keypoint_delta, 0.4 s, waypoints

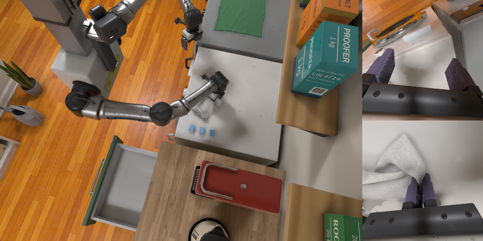R 177 1169 551, -3 100 -4, 65 5 76, 6. L 55 1064 845, 0 100 0, 76 0 65, 94. Base. Camera 2036, 0 94 33, 100 0 0

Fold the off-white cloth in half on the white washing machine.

R490469488509501513501498504 L499500500 B500500500
